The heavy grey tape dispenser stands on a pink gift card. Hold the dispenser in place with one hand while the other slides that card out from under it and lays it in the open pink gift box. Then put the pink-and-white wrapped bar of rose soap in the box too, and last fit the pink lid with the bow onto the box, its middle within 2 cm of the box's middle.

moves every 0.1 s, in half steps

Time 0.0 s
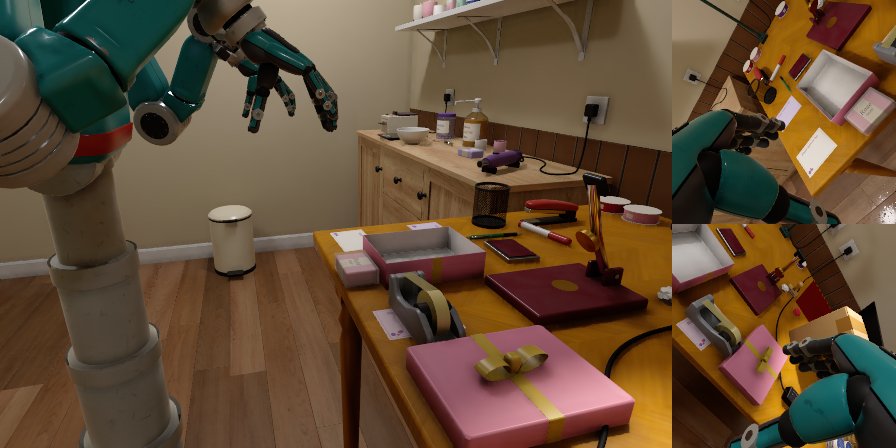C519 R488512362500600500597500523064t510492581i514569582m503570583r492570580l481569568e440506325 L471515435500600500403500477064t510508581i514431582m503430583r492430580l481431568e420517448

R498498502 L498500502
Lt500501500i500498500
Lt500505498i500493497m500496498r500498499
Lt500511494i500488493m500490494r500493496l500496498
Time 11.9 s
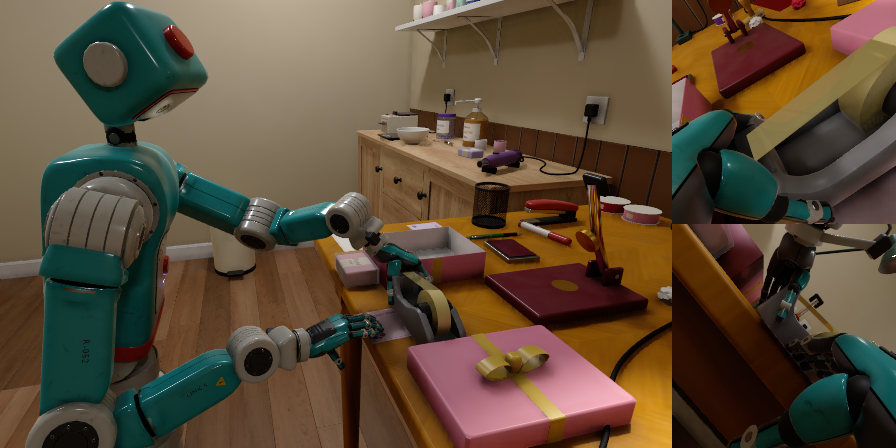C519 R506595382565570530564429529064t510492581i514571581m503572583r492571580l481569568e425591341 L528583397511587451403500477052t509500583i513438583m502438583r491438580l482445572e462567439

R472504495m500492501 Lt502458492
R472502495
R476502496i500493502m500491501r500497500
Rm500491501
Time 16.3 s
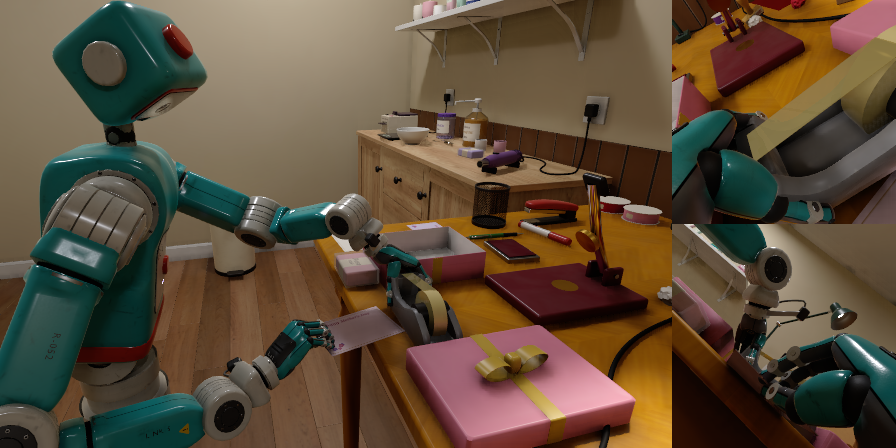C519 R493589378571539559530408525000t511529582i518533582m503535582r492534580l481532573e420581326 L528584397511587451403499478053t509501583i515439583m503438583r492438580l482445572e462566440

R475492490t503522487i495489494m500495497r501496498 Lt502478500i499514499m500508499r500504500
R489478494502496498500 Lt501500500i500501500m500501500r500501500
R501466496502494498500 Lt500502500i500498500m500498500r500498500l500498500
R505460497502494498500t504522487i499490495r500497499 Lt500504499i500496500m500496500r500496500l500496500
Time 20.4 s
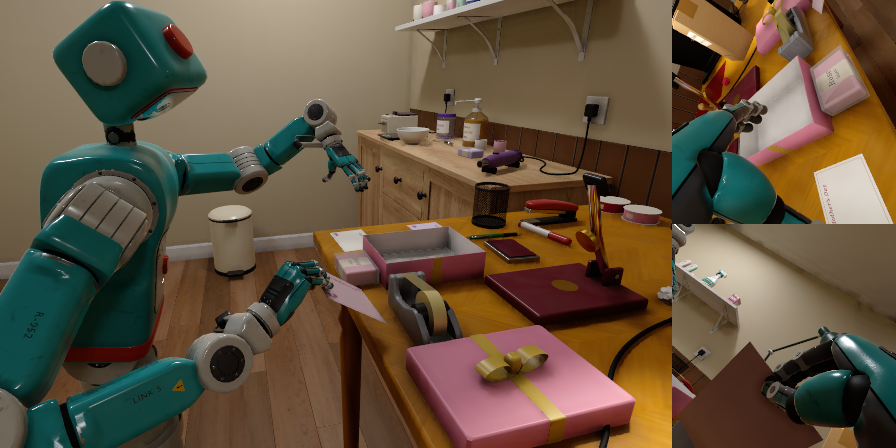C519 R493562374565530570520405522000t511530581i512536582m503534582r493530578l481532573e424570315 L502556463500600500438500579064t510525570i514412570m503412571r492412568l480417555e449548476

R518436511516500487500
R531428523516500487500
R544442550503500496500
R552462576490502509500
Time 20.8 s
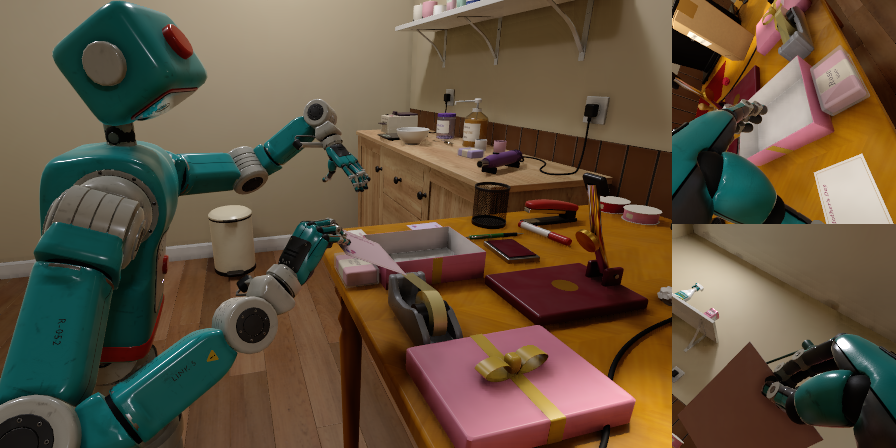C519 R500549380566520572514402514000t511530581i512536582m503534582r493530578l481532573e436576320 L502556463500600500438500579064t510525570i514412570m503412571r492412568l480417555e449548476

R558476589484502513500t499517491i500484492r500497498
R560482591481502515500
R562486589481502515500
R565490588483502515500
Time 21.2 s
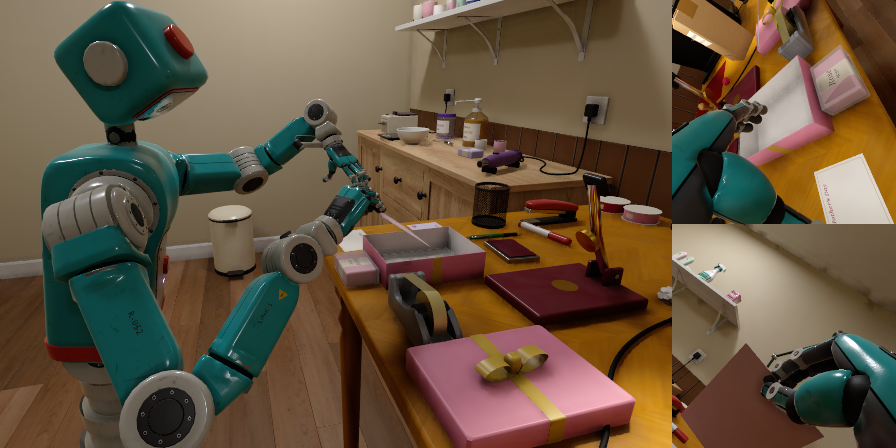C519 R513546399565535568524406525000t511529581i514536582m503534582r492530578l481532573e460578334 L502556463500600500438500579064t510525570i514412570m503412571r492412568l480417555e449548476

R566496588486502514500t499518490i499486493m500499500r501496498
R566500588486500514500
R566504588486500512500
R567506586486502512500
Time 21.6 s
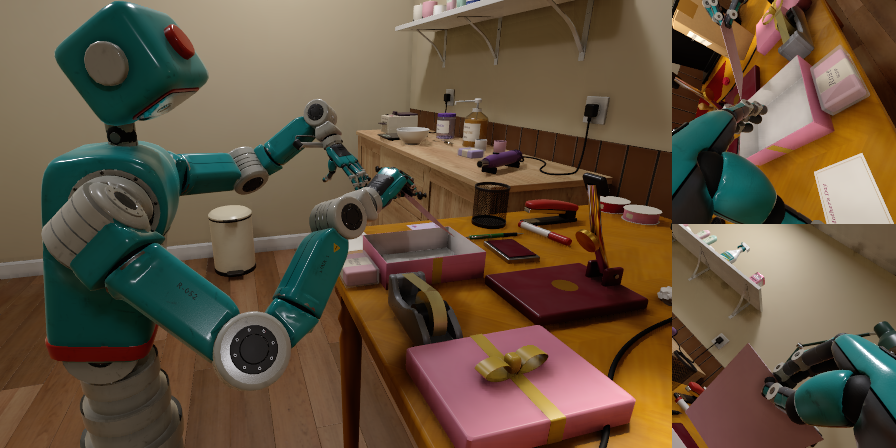C519 R528546418561548563533412535000t510530581i512536583m503534583r492530578l481532573e475572352 L502556463500600500438500579064t510525570i514412570m503412571r492412568l480417555e449548477

R562512579488502512500i500485492m500498498
R554520568488502512500
R537538545490502509500
R520554524495502505500
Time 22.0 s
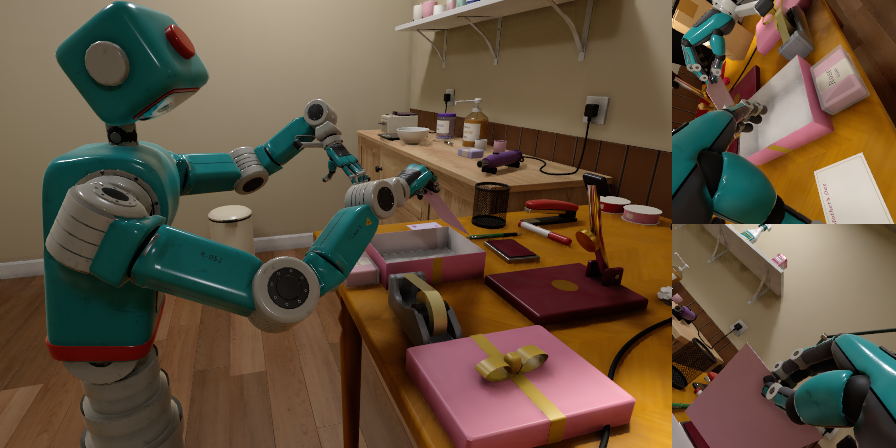C519 R540550432557558558541418541000t510530581i514536583m503534582r492530579l481532573e480564366 L502556463500600500438500579064t510525570i514412570m503412571r492412568l480417555e449548477

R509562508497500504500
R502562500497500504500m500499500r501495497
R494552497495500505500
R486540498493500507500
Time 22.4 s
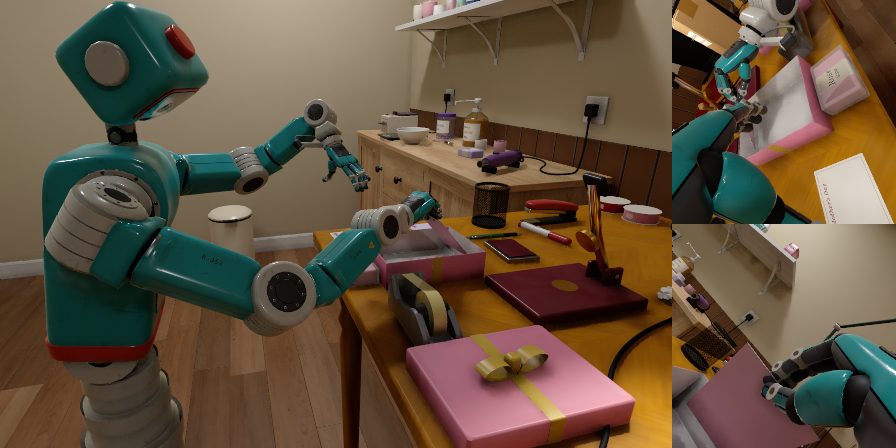C519 R541563433555561556543421543000t510529581i514536582m503534582r491530578l481532573e479567367 L502556463500600500438500579064t510525570i514412570m503412571r492412568l480417555e449548477

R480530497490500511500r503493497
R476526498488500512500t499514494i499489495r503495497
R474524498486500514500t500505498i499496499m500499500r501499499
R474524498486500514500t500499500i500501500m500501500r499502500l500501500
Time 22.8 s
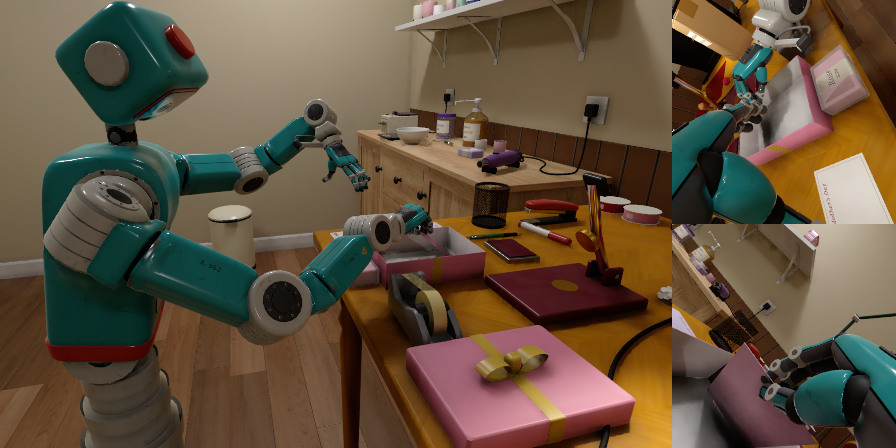C519 R537570433550570551549429550000t511528582i516535582m503534582r494529578l481532573e477570366 L502556463500600500438500579064t510525570i514412570m503412571r492412568l480417555e449548477

R478526498483500517500t499498499i498504500m500504500r497504501l500503500
R482526499481500519500t499496499i500506500m500506500r498505500l500506500
R484522497483500517500t499493500i500508500m500507501r498511501l500512500
R486520498485500516500t499493500i499507500m500507500r499510501l500509500
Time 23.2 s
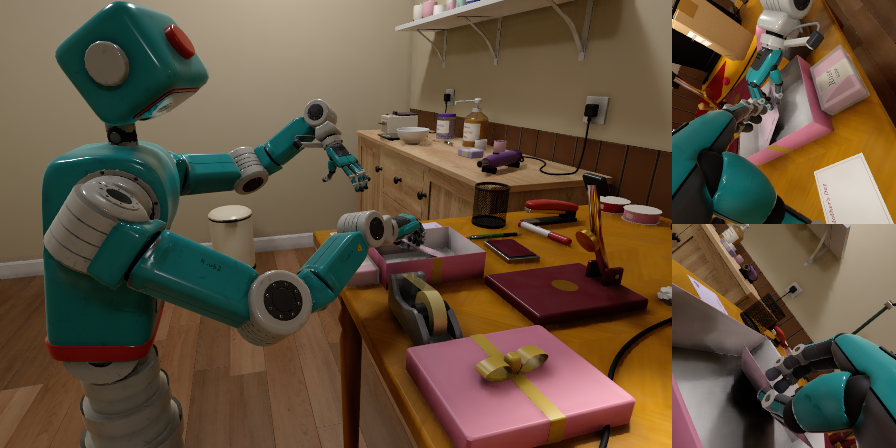C519 R533576433540582541558443558006t510524581i515541583m503539582r491535579l481538573e477569366 L502556463500600500438500579064t510525570i514412570m503412571r492412568l480417555e449548477

R487514496488500512500t499484501i499514500m500515500r500517502l500515500
R485510493492500509500l499512500
R484506489493500505500t500489500r501511500l500511500
R484504489493500505500i500503500r501506500l501506499
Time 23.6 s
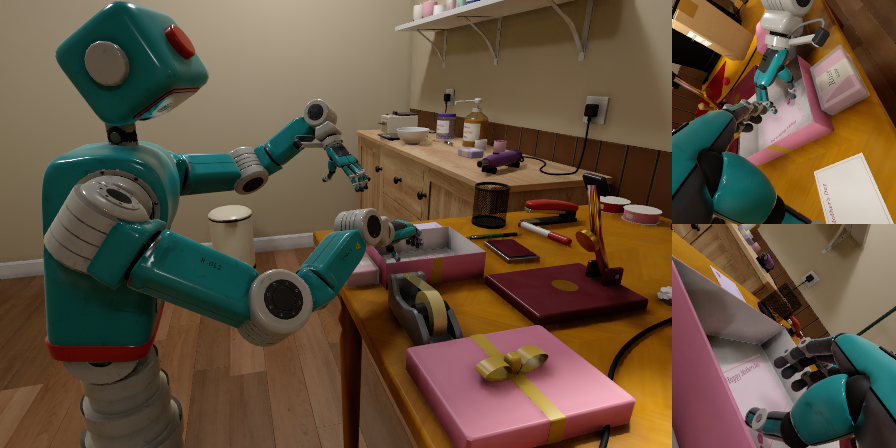C519 R531578432534587535562451562034t510509582i514554583m503553582r490551581l481553573e478569366 L502556463500600500438500579064t510525570i514412570m503412571r492412568l480417555e449548477

Rr501504500
R494500497
hold
hold
hold
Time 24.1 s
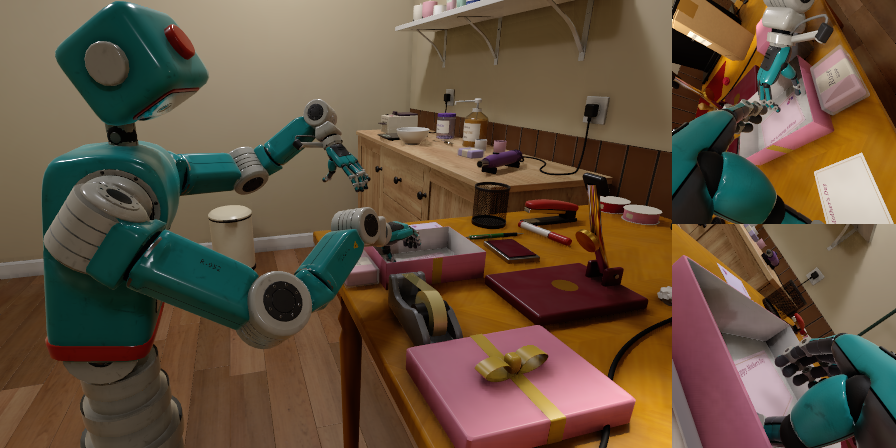C519 R529579431533588533562453563037t510507582i514555583m503554582r491555581l482556572e477569365 L502556463500600500438500579064t510525570i514412570m503412571r492412568l480417555e449548477

R499476496500498500500
R501452494498496498500
R503428492495494495500
R504412487491494494500t500502500r500498500l500498500
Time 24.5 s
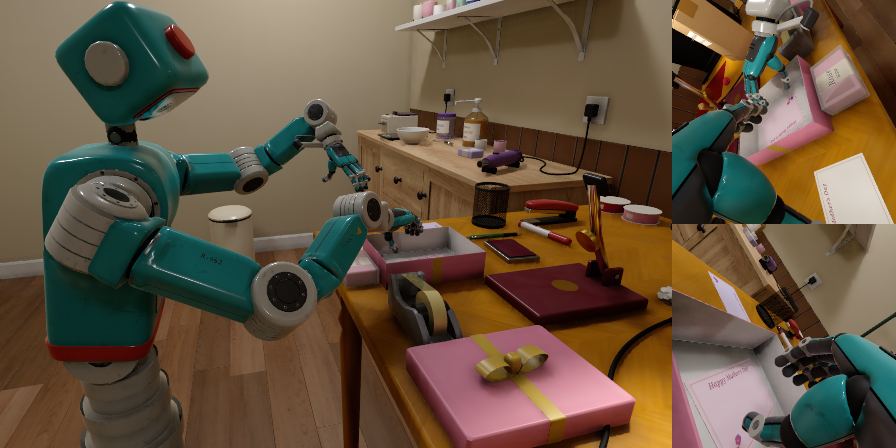C519 R530570431534589532560454565037t510507582i514555583m503554582r491555581l482556572e480565365 L502556463500600500438500579064t510525570i514412570m503412571r492412568l480417555e449548477

R508418465487490490500t501508500i500496500m500498500
R512438437484484487500t500501500i500499500m499500500
R516464414480482485500i500499500m500499500
R518482402480480485500 L497500493
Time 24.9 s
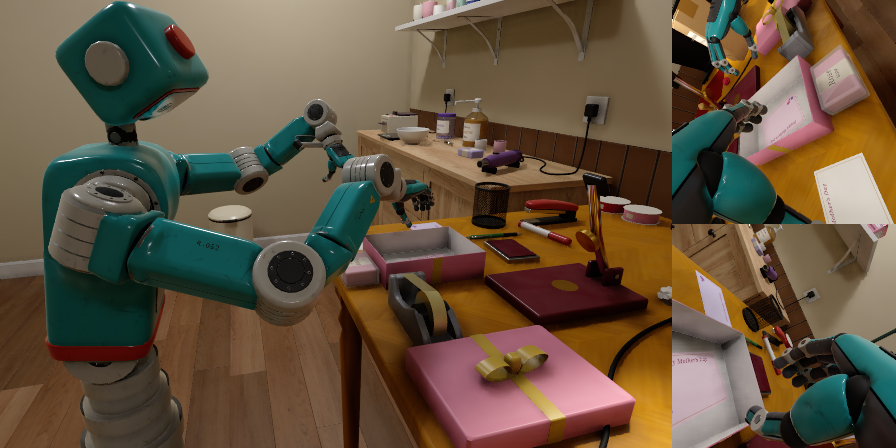C519 R533557419538589525549457576033t510510582i514553583m503553582r491553581l482554572e483557357 L502556463500600500438500579064t510525570i514412570m503412571r492412568l480417555e449548477

R517492395478480484500 L499504480500506498500
R517494395479480482500 L500508462500514498500
R517496395479480482500 L502516441500522500500
R519496396478482484500 L505520424500528500500
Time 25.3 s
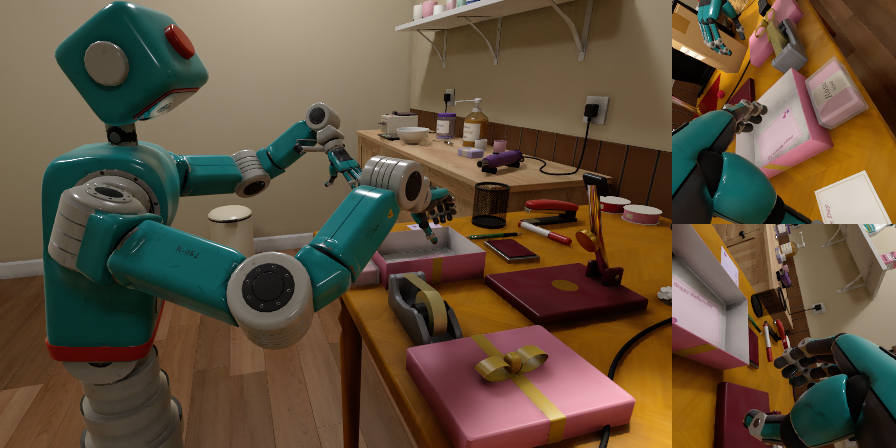C519 R538556397546587518532465588034t510509582i514553583m503553582r491553581l482554572e481554343 L503558456500600500446500584064t510525570i514412570m503412571r492412568l480417555e451550475

R519498396478482484500 L506522414500532500500
R519502398478480484500 L506524412500534500500
R521506398479480482500 L506526418500534500500
R521506398479480482500 L504528426500532500500
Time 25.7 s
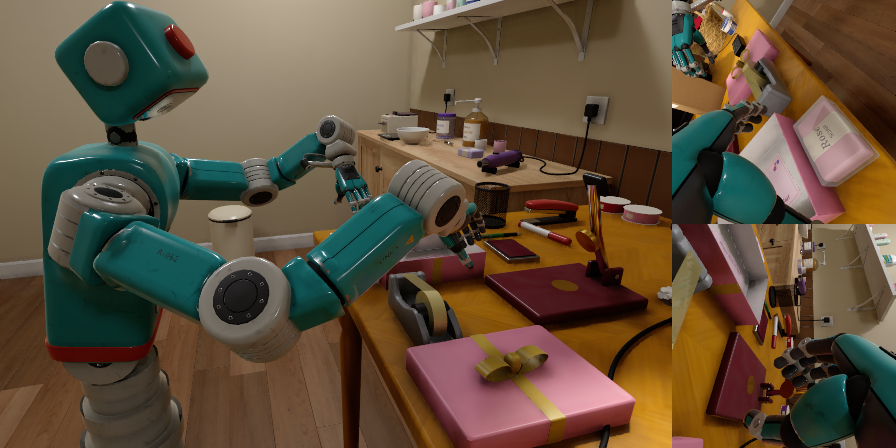C519 R543556375554583512515477596035t510509582i514553583m503553582r491553581l482554572e478551335 L505563438500600500468500595064t510525570i514412570m503412571r492412568l480417555e457553467

R519508400477482482500 L503534444500520500500
R518514406477482482500 L503540460500510498500
R515530421478482484500 L500540476
R509548443480482487500 L498534488
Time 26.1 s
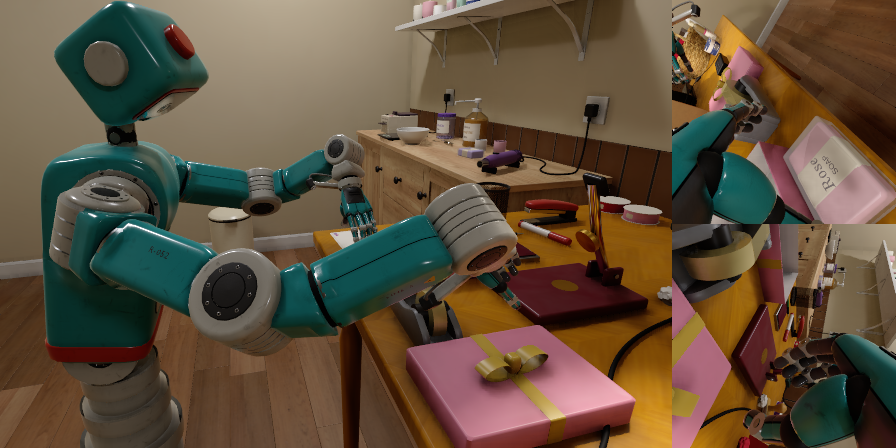C519 R548560354562578507500491600035t510509582i514553583m503553582r491553581l482554572e478548334 L506572428501600500478500597064t510525570i514412570m503412571r492412568l480417555e459557462

R502552466484486489500 L499520496
R498542486489492492500 L498506500
R496522497
R494506501
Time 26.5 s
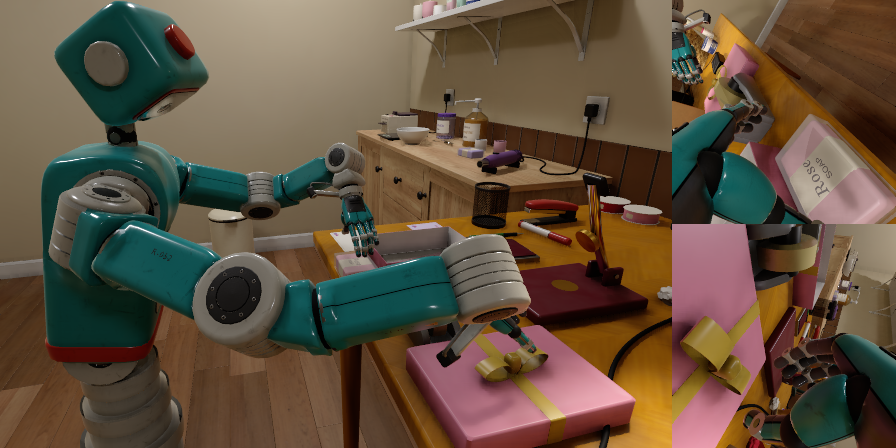C519 R549569349566575506492499600035t510509582i514553583m503553582r491553581l482554572e478550335 L506574428501600500478500597064t510525570i514412570m503412571r492412568l480417555e458559461

hold
hold
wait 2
R493498505
R491498507 L495498503
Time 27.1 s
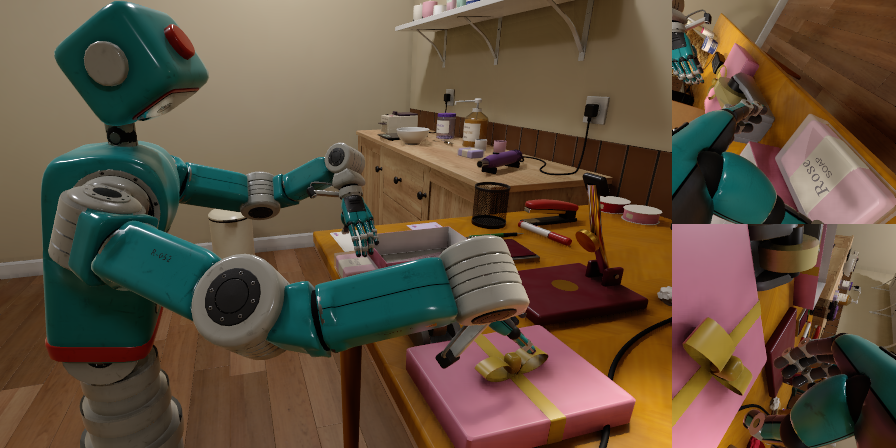C519 R549569350566575506492499600035t510509582i514553583m503553582r491553581l482554572e478550334 L506574428501600500478500597064t510525570i514412570m503412571r492412568l480417555e458559461

hold
hold
hold
L496512501e500498502
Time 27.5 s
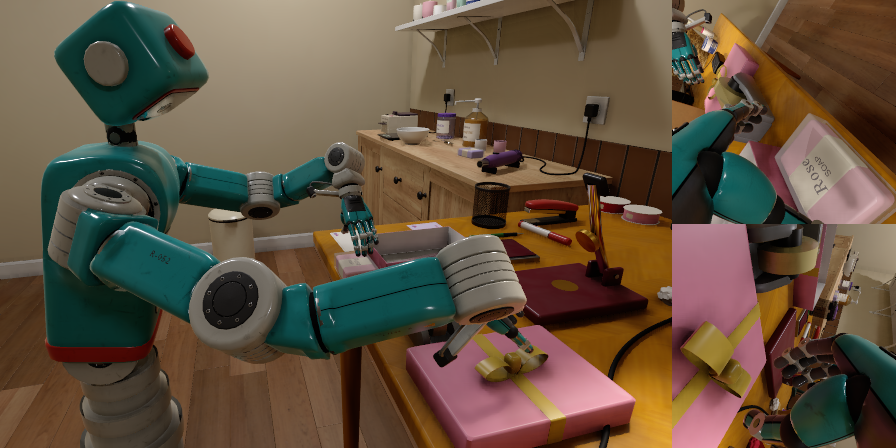C519 R549569350566575506492499600035t510509582i514553583m503553582r491553581l482554572e478550334 L506574428501600500478500597064t510525570i514412570m503412571r492412568l480417555e458559461

L496526501
L495532503500500502500
L495532503
L494530501
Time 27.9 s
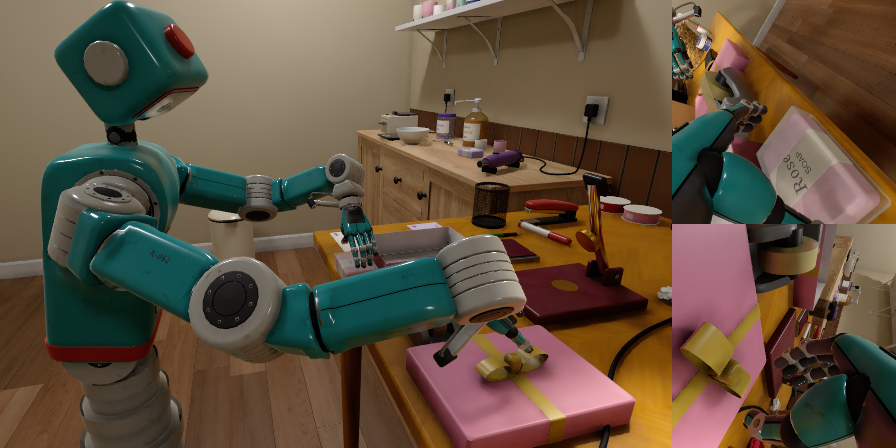C519 R549569350566575506492499600035t510509582i514553583m503553582r491553581l482554572e478550334 L506581428500600500478500597064t510525570i514412570m503412571r492412568l480417555e457561462

L494526501
L496514501
L496504501
hold
